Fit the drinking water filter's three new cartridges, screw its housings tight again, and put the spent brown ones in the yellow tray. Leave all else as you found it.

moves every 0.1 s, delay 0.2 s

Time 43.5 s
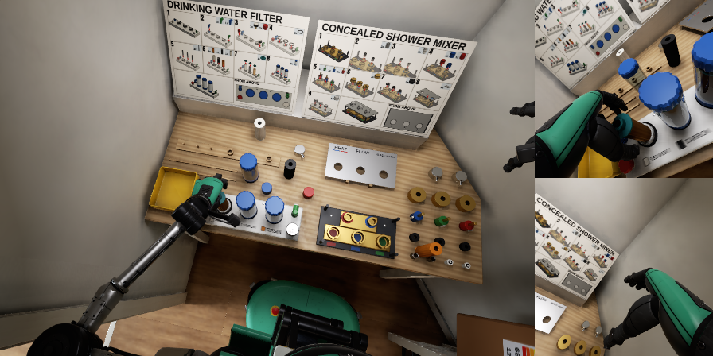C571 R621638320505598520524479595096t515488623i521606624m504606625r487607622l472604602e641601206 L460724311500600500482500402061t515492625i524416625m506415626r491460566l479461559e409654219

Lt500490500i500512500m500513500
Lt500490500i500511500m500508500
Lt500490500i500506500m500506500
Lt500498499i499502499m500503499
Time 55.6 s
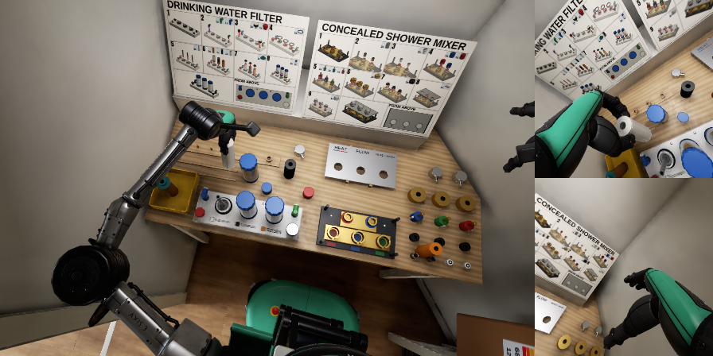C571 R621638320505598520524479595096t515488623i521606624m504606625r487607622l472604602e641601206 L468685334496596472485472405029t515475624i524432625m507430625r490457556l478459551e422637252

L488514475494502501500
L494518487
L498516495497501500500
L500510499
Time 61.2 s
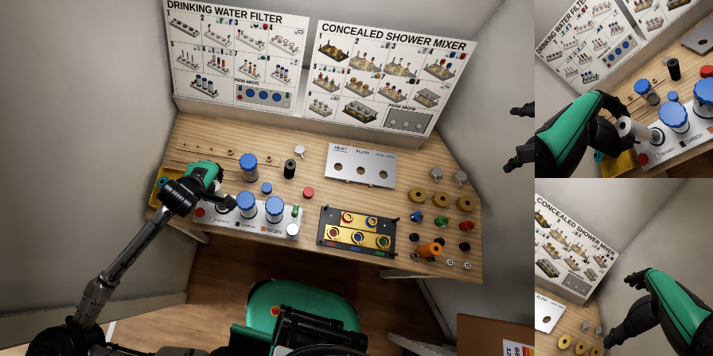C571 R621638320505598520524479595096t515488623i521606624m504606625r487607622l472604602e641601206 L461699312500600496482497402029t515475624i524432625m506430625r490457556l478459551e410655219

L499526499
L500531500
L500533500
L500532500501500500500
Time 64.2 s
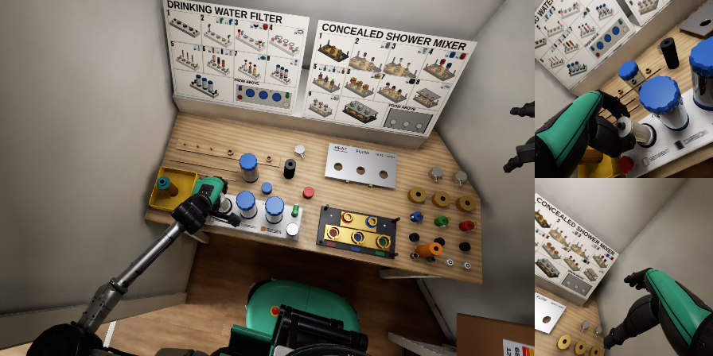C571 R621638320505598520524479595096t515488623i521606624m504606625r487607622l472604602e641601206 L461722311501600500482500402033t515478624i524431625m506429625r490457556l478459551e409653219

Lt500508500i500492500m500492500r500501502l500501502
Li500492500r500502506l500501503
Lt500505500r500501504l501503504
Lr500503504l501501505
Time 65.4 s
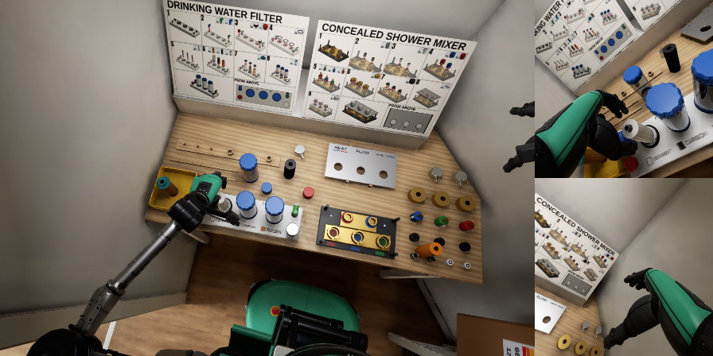C571 R621638320505598520524479595096t515488623i521606624m504606625r487607622l472604602e641601206 L461714311501600500482500402050t515486624i524421625m506421625r490460566l478461559e409654217

L473494509500499500500
L459499514e500505493
L450502516
L446505516
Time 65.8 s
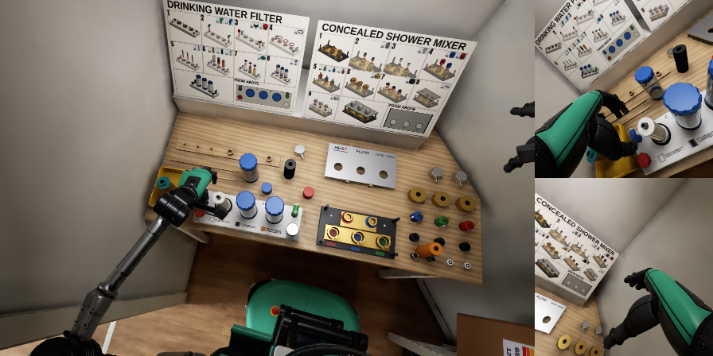C571 R621638320505598520524479595096t515488623i521606624m504606625r487607622l472604602e641601206 L450711315501600500482500402050t515486624i524421625m506421625r490460566l478461559e409655214

L446507515
L449508514501499501500
L455510513e501502507
L464513511
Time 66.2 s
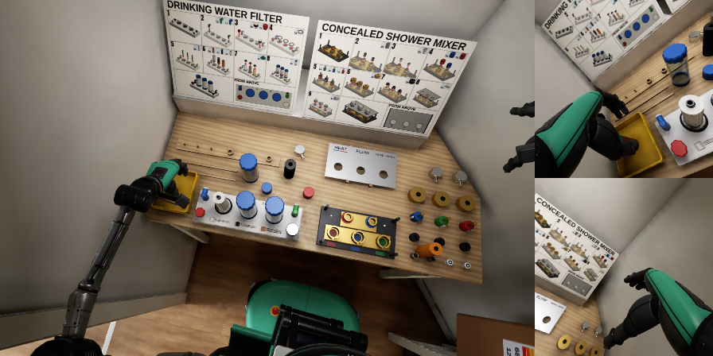C571 R621638320505598520524479595096t515488623i521606624m504606625r487607622l472604602e641601206 L424714322501600500483500401050t515486624i524421625m506421625r490460566l478461559e409654215

L475513508
L487514503
L495510502
L499505500
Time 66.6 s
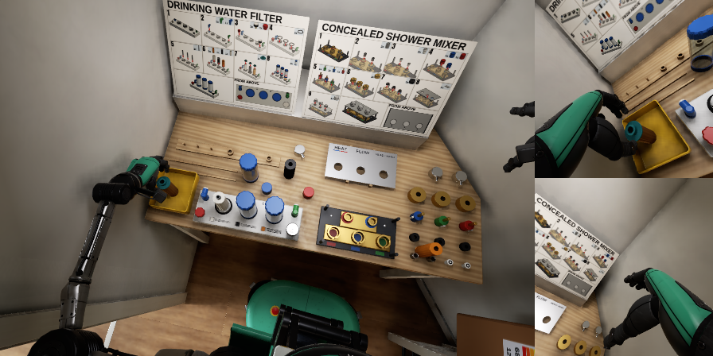C571 R621638320505598520524479595096t515488623i521606624m504606625r487607622l472604602e641601206 L415719324501600500483500401050t515486624i524421625m506421625r490460566l478461559e409654219

hold
hold
hold
L500505500t500495500i500505500m500505500
L500509499
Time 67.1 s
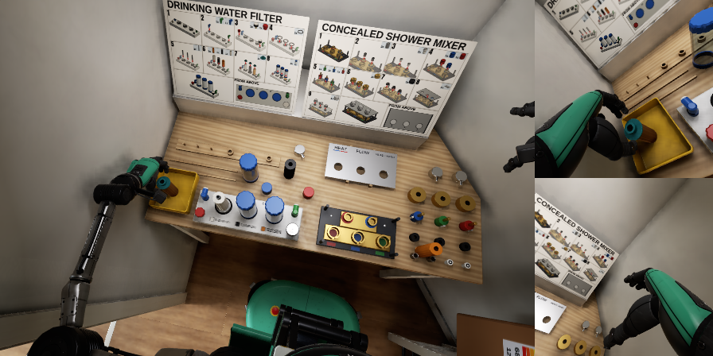C571 R621638320505598520524479595096t515488623i521606624m504606625r487607622l472604602e641601206 L415721325500600501483501401050t515486624i524421625m506421625r490460566l478461559e409654219

L500508499t500495500i500505500m500505500
L500504500t500496500i500504500m500505500
Lt500496500i500504500
Lt500501500i500499500m500501500
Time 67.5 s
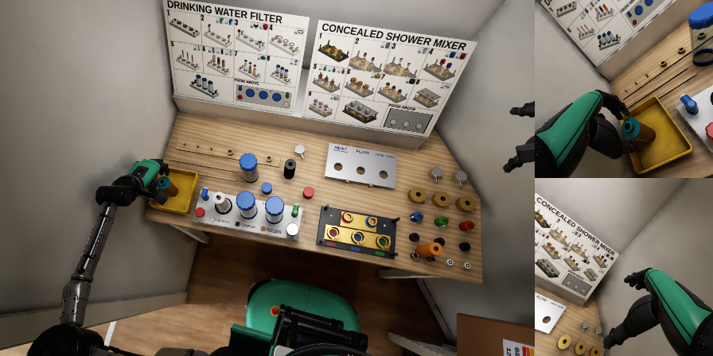C571 R621638320505598520524479595096t515488623i521606624m504606625r487607622l472604602e641601206 L415724324500600500483501401038t515480624i524427625m506427625r490460566l478461559e410654220

Lt500495499i500502500m500503499
Lt500498500i500501500m500501500
Lt500497500m500502500
Li500501500
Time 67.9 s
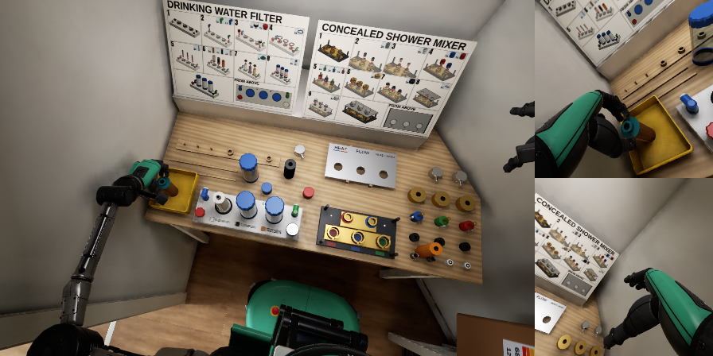C571 R621638320505598520524479595096t515488623i521606624m504606625r487607622l472604602e641601206 L415724324500600501483501401032t515477624i524429625m506430625r490460566l478461559e410654220

Lt500494500i500506500m500505500
Lt500491500i500510500
Lt500496500i500504500m500505500
Lt500496500i500505500m500505500
Lt500499500i500501500m501500500
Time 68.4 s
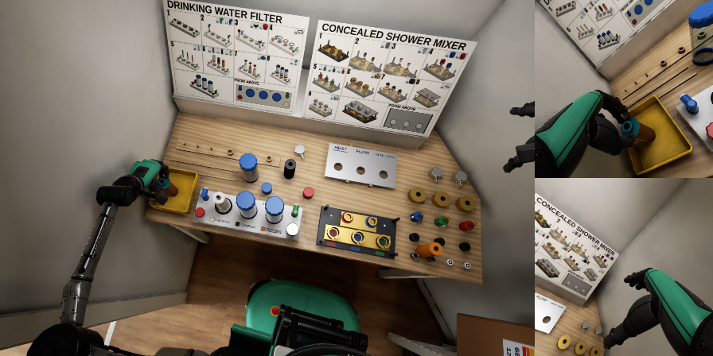C571 R621638320505598520524479595096t515488623i521606624m504606625r487607622l472604602e641601206 L415724324500600501483501401019t515470624i524437625m506435625r490460566l478461559e410654220

Lt500495499i499503499m500501499r500500498l501500499
L500499500r500500497l501500497
L501492499i500503499m500502499r500500497
L503484499m500502500r500500497l500500497
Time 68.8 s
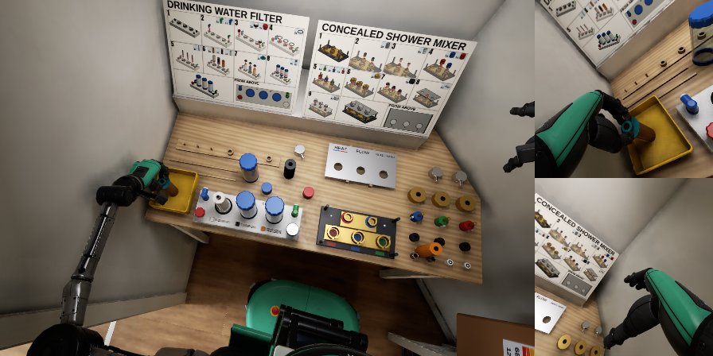C571 R621638320505598520524479595096t515488623i521606624m504606625r487607622l472604602e641601206 L415724324500600501483501401017t515469624i523437625m506437625r490460565l479461559e410654220

L512480497498500501500t501495499
L523480496495500501500t501494499i499504500r500499498l500499498
L535482494492501501500m500503499r500499498
L545484492490501502500t501494498i499505499r500499498l500499498
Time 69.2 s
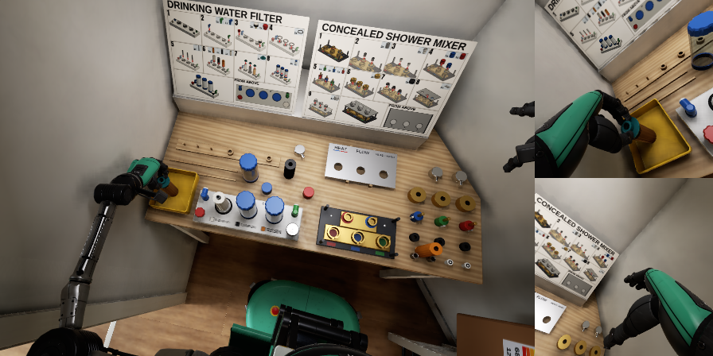C571 R621638320505598520524479595096t515488623i521606624m504606625r487607622l472604602e641601206 L420716323500600497483497401016t515469624i524438625m506437625r490460561l479460555e409653218

L549486491489500502500t501493498r500499498
L549488491489500502500r500499498l500499498
L548491491489501502500t501492498r499499498l500499498
L546493491490501502500m500503499r499499498
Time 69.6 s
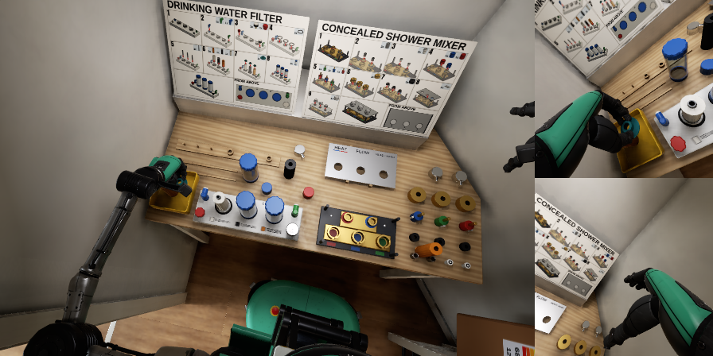C571 R621638320505598520524479595096t515488623i521606624m504606625r487607622l472604602e641601206 L438711320497599485483484403015t515469624i524438626m506438625r490458559l478459553e410650225

L540495493491500501500
L533497494493500501500
L523501496495500501500
L515505497496500500500t501495499i499503499m500502499
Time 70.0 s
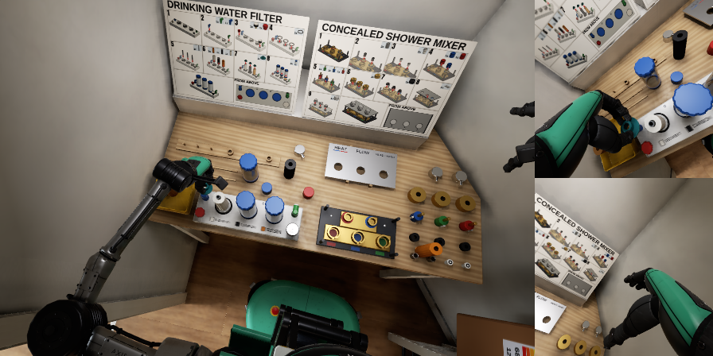C571 R621638320505598520524479595096t515488623i521606624m504606625r487607622l472604602e641601206 L456708316495596471483471406015t515468624i524438626m506438625r490457557l478458551e413647235

L507508498l501500501
L502508499r500500501
L500505499
hold
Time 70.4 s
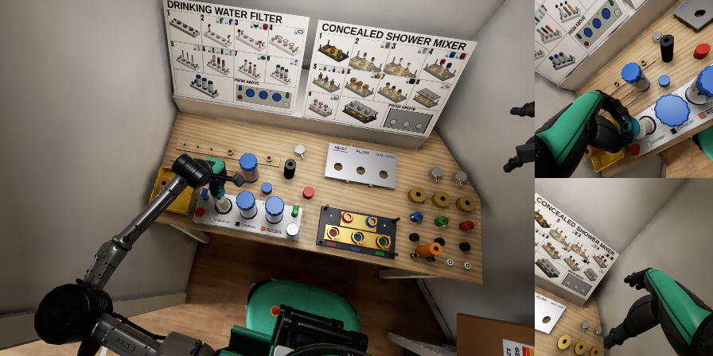C571 R621638320505598520524479595096t515488623i521606624m504606625r487607622l472604602e641601206 L461711315494594467483466407016t515469624i524438626m506438625r490457557l479458552e414647238

hold
hold
L500501500
L499503499500500499500
L499504498
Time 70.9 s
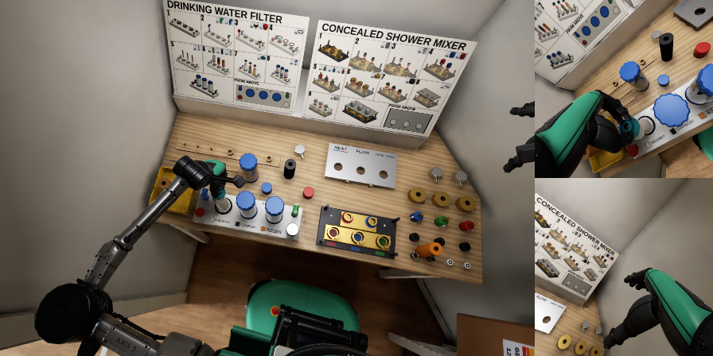C571 R621638320505598520524479595096t515488623i521606624m504606625r487607622l472604602e641601206 L462711315494594467483466407016t515469624i524438626m506438625r490458558l479458552e414647238

L498504498
L499503498
L500502498
L501502498
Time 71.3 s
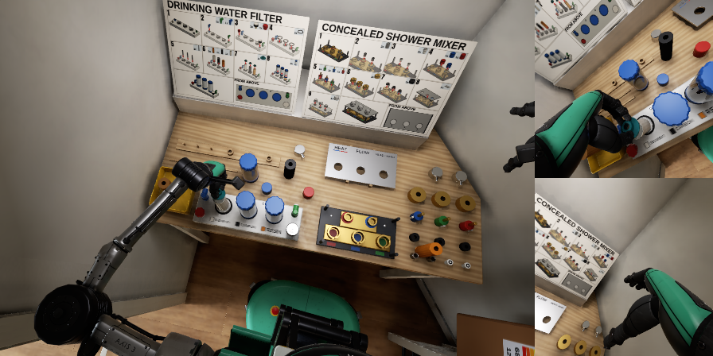C571 R621638320505598520524479595096t515488623i521606624m504606625r487607622l472604602e641601206 L461713314495594467483466407016t515469624i524438626m506438625r490458558l479458552e414647237

L500502497
hold
L499501498502500499500
L499502497505500499500
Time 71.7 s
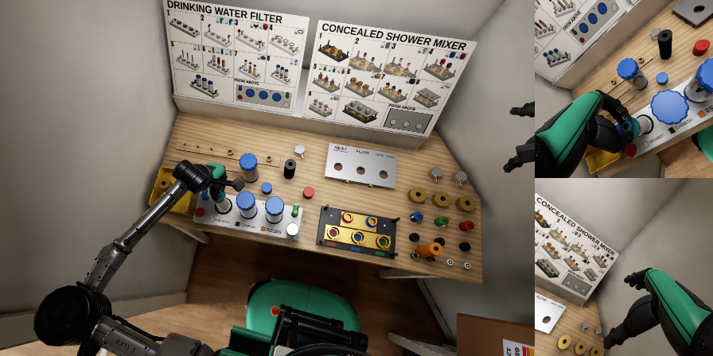C571 R621638320505598520524479595096t515488623i521606624m504606625r487607622l472604602e641601206 L461714313495594467483466407016t515469624i524438626m506438625r490458558l479458552e413648236

L498502496510500498500
L500500500499500500500t501493498i499504498l500501500
hold
Lr500500499
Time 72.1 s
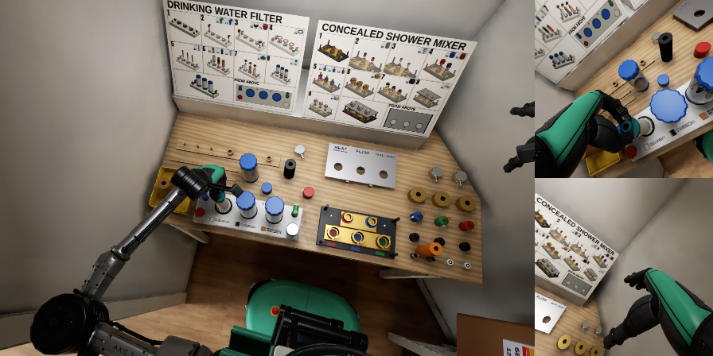C571 R621638319505598520524479595096t515488623i521606624m504606625r487607622l472604602e641601206 L461714312496596472483472406016t515469624i523438625m506438625r490458558l479459552e412648233

Ll500499499
Li500504499
hold
L500499500t500494499i500503500m500501500
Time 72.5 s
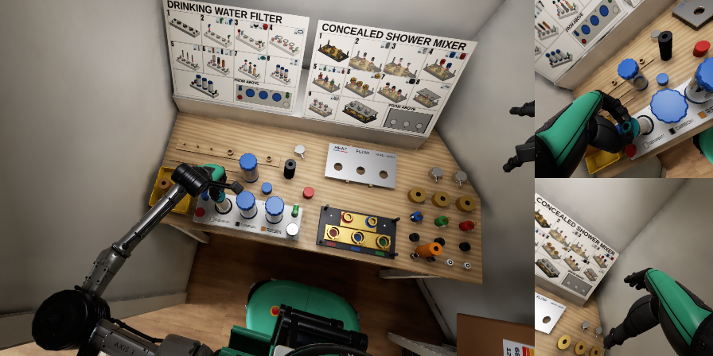C571 R621639320505598520524479595096t515488623i521606624m504606625r487607622l472604602e641601206 L461714313496595469483469407016t515469624i523438625m506438625r490458557l478459552e413648235

L500496502499500500500t500495499r500500501l501501501
L500492503i499504499
L501493505498500500500
L501496505498500501500
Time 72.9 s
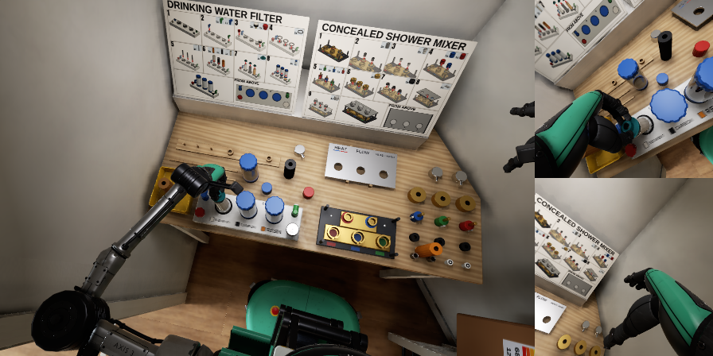C571 R621638320505598520524479595096t515488623i521606624m504606625r487607622l472604602e641601206 L461713313496595469483468407016t515469624i524438626m506437625r490458557l478459552e413648235

L500498504
hold
L500499500
hold
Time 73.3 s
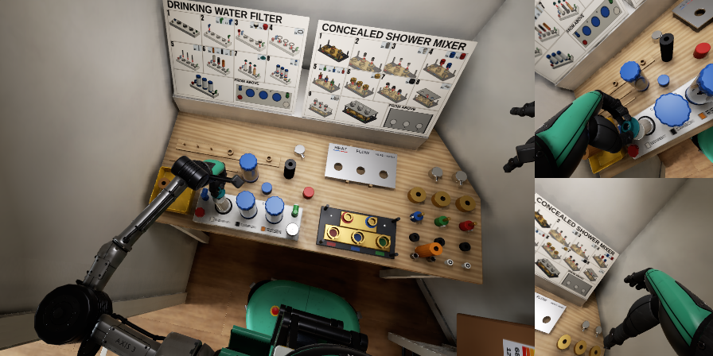C571 R621638320505598520524479595096t515488623i521606624m504606625r487607622l472604602e641601206 L461711315495594467483466407016t515469624i524438625m506437625r490458558l479459552e414647237

hold
L500502498
L500503497
L500504496500500501500
L500503496
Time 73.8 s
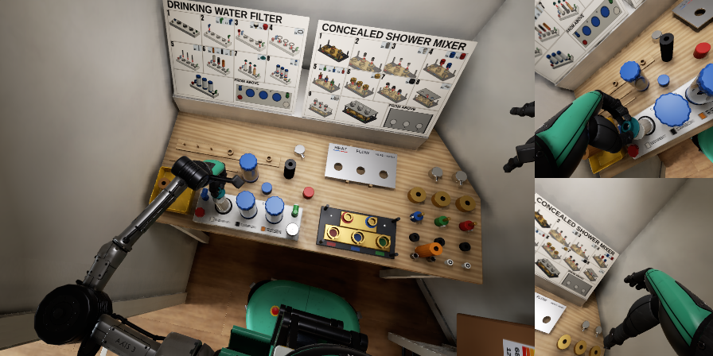C571 R621638320505598520524479595096t515488623i521606624m504606625r487607622l472604602e641601206 L461712314495594467483466407016t515469624i524438625m506437625r490458558l479459552e414647237

L500503497
L500502498
L500502498
L499502498
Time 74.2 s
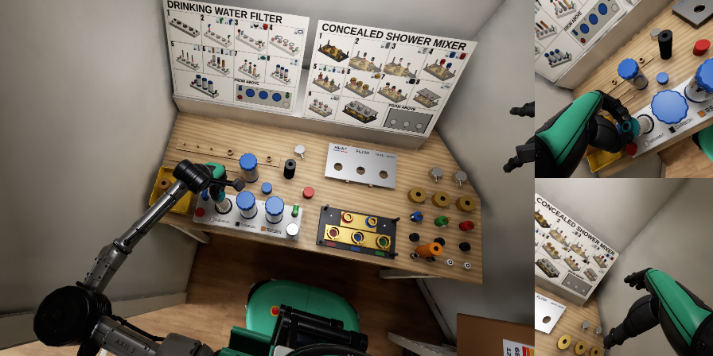C571 R621638320505598520524479595096t515488623i521606624m504606625r487607622l472604602e641601206 L461713313494594467483466407016t515469624i524438625m506437625r490458558l479459552e414647236

L499502498501500499500
L500501498503500499500
L499501497507500499500t502495499m500502499l500500501
L499501496511500498500
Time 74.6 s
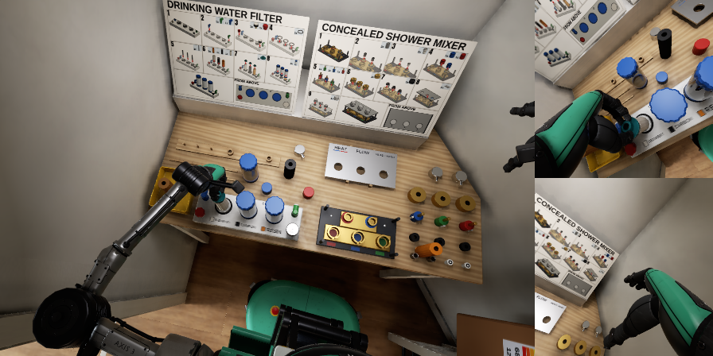C571 R621638320505598520524479595096t515488623i521606624m504606625r487607622l472604602e641601206 L461714312495595470483470406016t515469624i524439625m506437625r490458558l478459552e413648235

L499501496514500497500
L499501497514500497500
L499502497513500498500
L500503497511500498500
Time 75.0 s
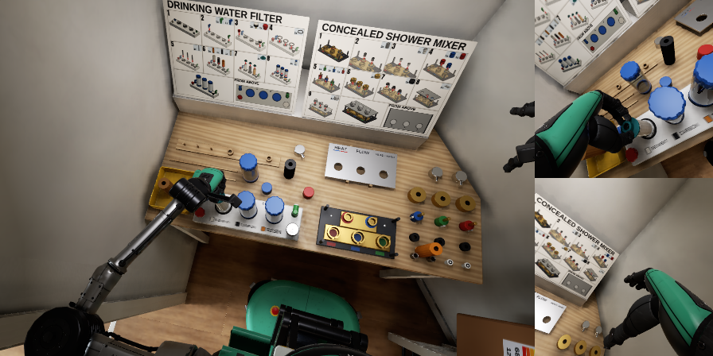C571 R621638320505598520524479595096t515488623i521606624m504606625r487607622l472604602e641601206 L461715312498599487482487403016t516469624i524439625m506438625r490458558l478459553e410649225

L500502498507500498500
hold
hold
Lt500495499i499502500
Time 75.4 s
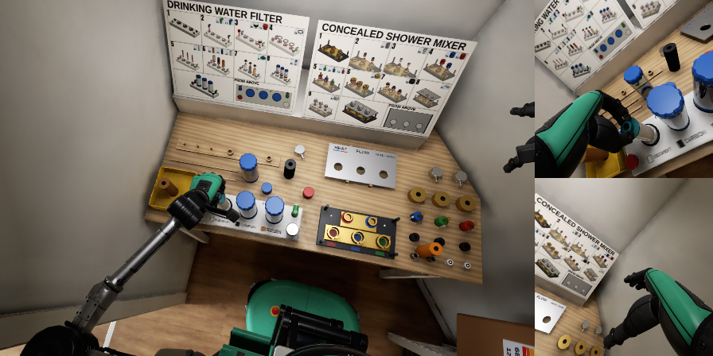C571 R621638320505598520524479595096t515488623i521606624m504606625r487607622l472604602e641601206 L461716311500600498482498402016t516469624i524439625m506438625r490458558l478459553e409650219

Lt500498500i500501500m500501500
Lt500501500i500500499m500499500
Lt500501500i500499500
Lt500502500i500498500m500498500
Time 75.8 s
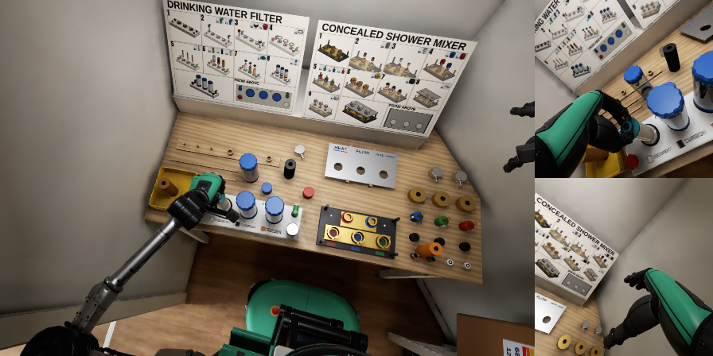C571 R621638320505598520524479595096t515488623i521606624m504606625r487607622l472604602e641601206 L461716311500600497482498402017t515470625i524438625m506437625r490458558l478459553e409650219

Lt500502500i500497500m500497500
Lt500504500i500495500m500495500
Lt500505500i500494500m500495500r500500502l501501502
Lm500496500r500499504l501502503
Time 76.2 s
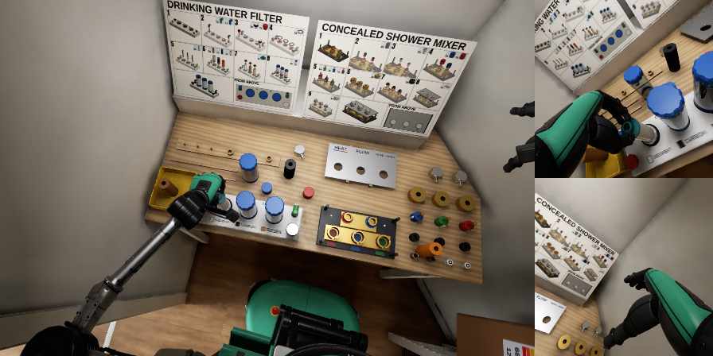C571 R621638320505598520524479595096t515488623i521606624m504606625r487607622l472604602e641601206 L461716311500600497482498402025t515474625i524434625m506433625r490458558l478459553e409650219

Lr500502505l501501503
Li500499500r500502504l500501503
Lr500500502
Lr500500502l500500502
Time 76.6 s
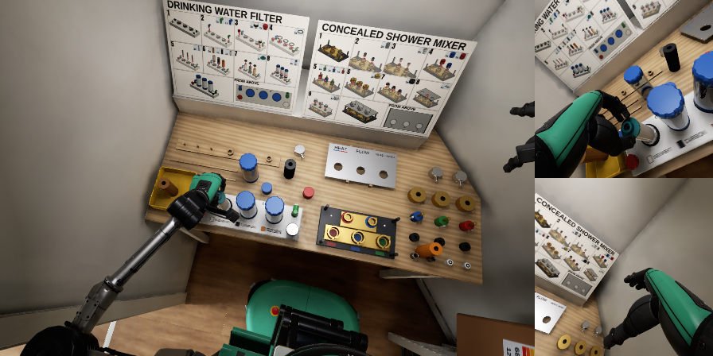C571 R621638320505598520524479595096t515488623i521606624m504606625r487607622l472604602e641601206 L461716311500600497482498402031t515477625i524430625m506430625r490459564l479461557e409650219

L500495500
L500488500l500500502
L500485500502500500500r500501501
L501487499503500500500e500504493
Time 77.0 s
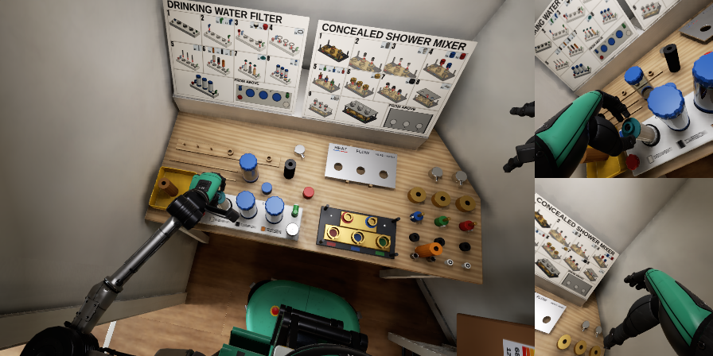C571 R621638320505598520524479595096t515488623i521606624m504606625r487607622l472604602e641601206 L461713311500600497482498402032t515477625i524430625m506430625r490459565l478461559e409650219

L500492499502500500500
L500496500
hold
hold
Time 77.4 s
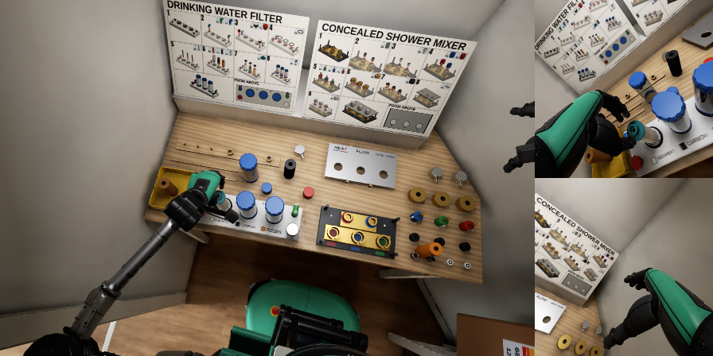C571 R621638320505598520524479595096t515488623i521606624m504606625r487607622l472604602e641601206 L461709311500600500482501402032t515477625i524430625m506430625r490460566l478461560e409651217

L502496502500498500500t500501499i500499500m500499500
L504492506500495500500t500507499i500493500m500493500
L512492515500487500500t500512500i500488500m500488500
L519496525500478500500t500515500i500485500m500485500
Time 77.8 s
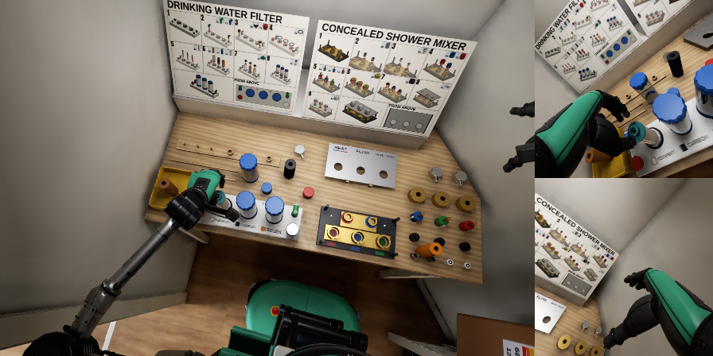C571 R621638320505598520524479595096t515488623i521606624m504606625r487607622l472604602e641601206 L462708312500600500485501401036t515479624i524428625m506428625r490460566l478461560e409651219

L526499534500470500500
L529501539500465501500t500506500
L530502539500465501500
L527504536501468501500e544489563
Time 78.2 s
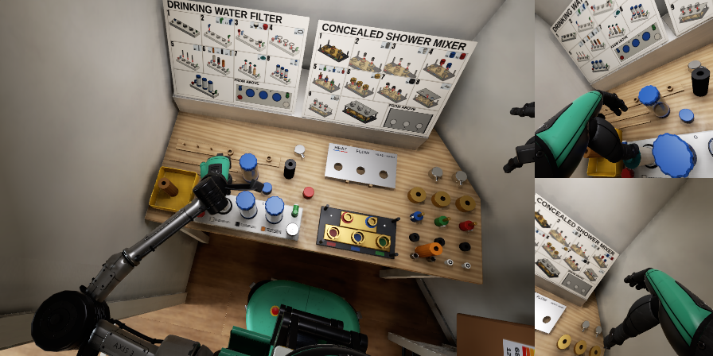C571 R621638320505598520524479595096t515488623i521606624m504606625r487607622l472604602e641601206 L471707325500600500526500403065t515493624i524413625m506413625r490460566l478461560e416646243

L522509529501474501500
L516511521501481500500
L509512511500489500500
L503510505
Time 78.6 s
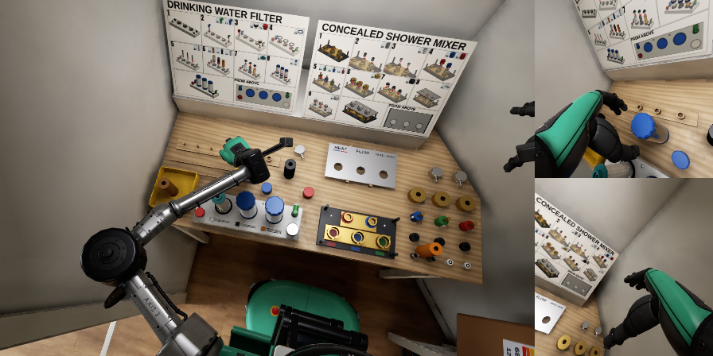C571 R621639320505598520524479595096t515488623i521606624m504606625r487607622l472604602e641601206 L481711338500600500561500421066t515494624i524413625m506413625r490460566l478461560e432644264

L499506501
L499502499
L500500499
hold
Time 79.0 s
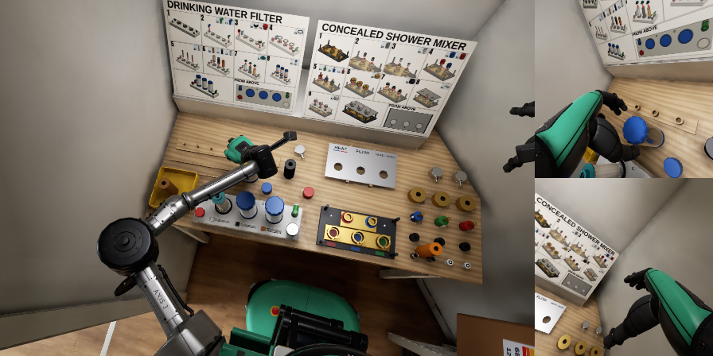C571 R621638320505598520524479595096t515488623i521606624m504606625r487607622l472604602e641601206 L481714339500600500564501423066t515494624i524413625m506413625r490460566l478461560e435645266

L500501500
L501507500
L502514500
L501515500
L500512501
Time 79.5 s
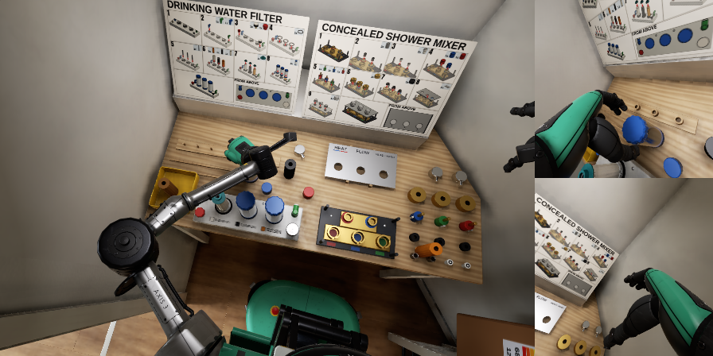C571 R621638320505598520524479595096t515488623i521606624m504606625r487607622l472604602e641601206 L482716339500600500564500423066t515494624i524413625m506413625r490460566l478461560e435646266

L499507500
L500503500
L500501500
hold
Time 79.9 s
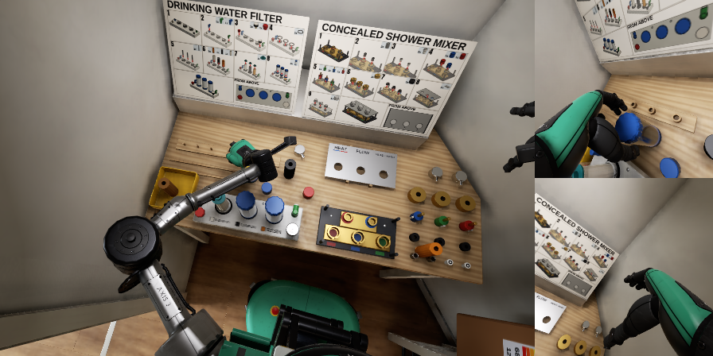C571 R621638320505598520524479595096t515488623i521606624m504606625r487607622l472604602e641601206 L482720340500600500564501423066t515494624i524413625m506413625r490460566l478461560e436647267

hold
L500499500500499500500t500496500i500503500m500503500
Lt500491500i500509500m500508500
Lt500487500i500512500m500512500
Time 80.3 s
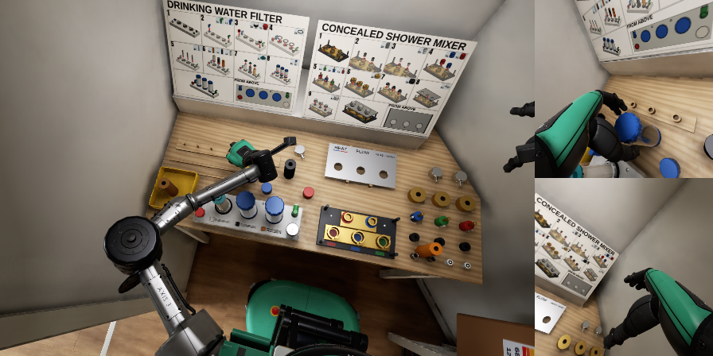C571 R621638320505598520524479595096t515488623i521606624m504606625r487607622l472604602e641601206 L482721340500600500564501423064t515493624i524414625m506414625r490460566l478461560e436647267

L500500499t500488500i500512500m500512500
Lt500494500i500502500m500502500l501500499
Lt502476495i499508498m500508497r500499498l501499498
Lt503460488i498516496m500515494r500500497l501500497
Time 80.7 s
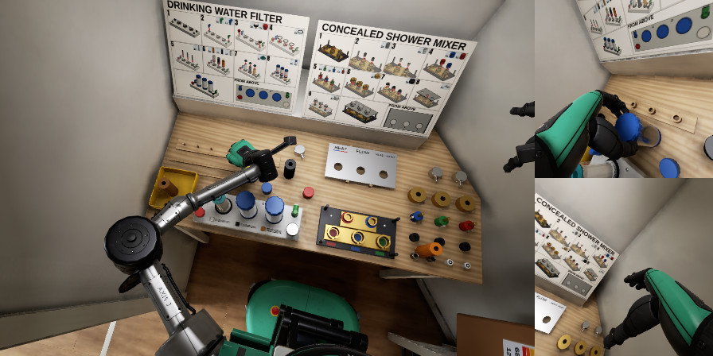C571 R621638320505598520524479595096t515488623i521606624m504606625r487607622l472604602e641601206 L482720340500600501564501424050t515487625i524422626m506421626r490460566l479461559e436647267

Lt504458486i498520495m499519493r500500497l501500497
L500498500t504457485i497525495m499524493r500500497l501500497
L500488500r500500497
L500476500r500500497l500500498e496491497
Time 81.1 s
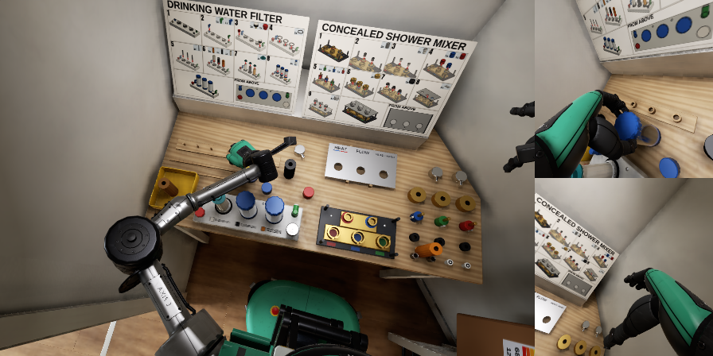C571 R621638320505598520524479595096t515488623i521606624m504606625r487607622l472604602e641601206 L482720339500600500564500424047t515483624i524421625m505421625r490460562l479461556e436647267

L499463498r500500497l500500498e494486495
L498454495500498500500e494485494
L494449489500496500500t504458486i498523495m501521494r500499497l500499498e491486491
L488451483500493500500t504459487i498522495e488488489
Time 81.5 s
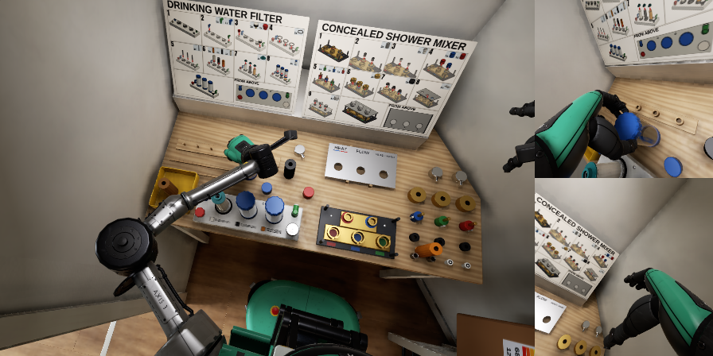C571 R621638320505598520524479595096t515488623i521606624m504606625r487607622l472604602e641601206 L481703338500600501566501425047t515484625i524422625m505422625r490460559l479461553e434643265

L483455477500490500500t503460487m500520494e488490486
L480456474500487500500t503461488r499499499l500499499
L476461469499485500500t503462488i497521495
L474467466499484500500t504463488m500519494r500499499l500499499
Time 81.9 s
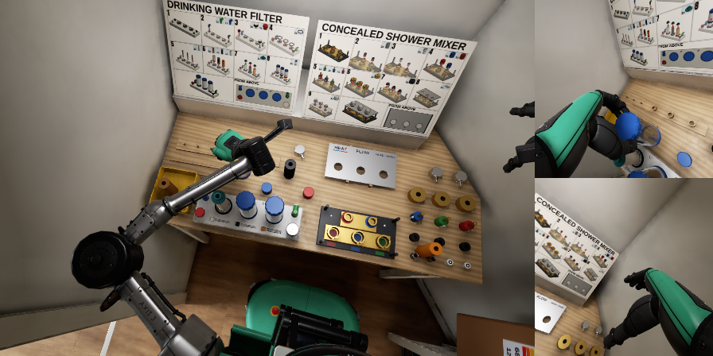C571 R621638320505598520524479595096t515488623i521606624m504606625r487607622l472604602e641601206 L475686330500600502575501434047t515484625i525422625m506421625r490459557l479460552e428638258

L474475466499484501500t504463489i497520496r500498499
L476484468499485501500
L480497475499488500500t504462488i497521495
L485508482499491500500
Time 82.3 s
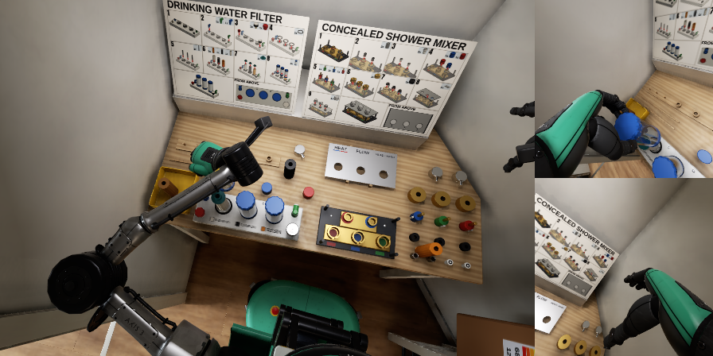C571 R621638320505598520524479595096t515488623i521606624m504606625r487607622l472604602e641601206 L465675315500600502588501453047t515484625i524422625m505422625r490457556l478459551e421638250

L492515491
L498517497499498501500t504460487m500520494e499500497
L500515500
L500511500
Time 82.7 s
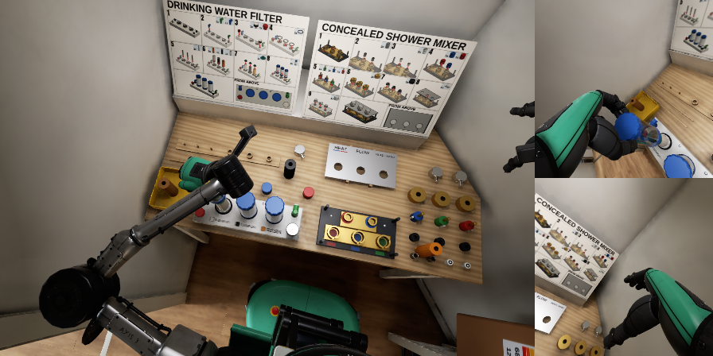C571 R621638320505598520524479595096t515488623i521606624m504606625r487607622l472604602e641601206 L461680310499600501592501460047t515484625i524422625m505422625r490457556l478459551e419640247

L500507499
hold
L500499500
hold
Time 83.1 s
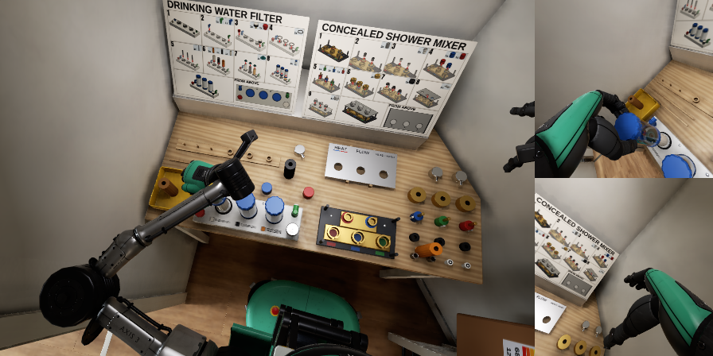C571 R621638320505598520524479595096t515488623i521606624m504606625r487607622l472604602e641601206 L461684310499600500592501461047t515484625i524422625m505422625r490457556l478459551e419641246

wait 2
L500500500500500499500
L501501501
L501503501500500499500
L501504501
L500504501
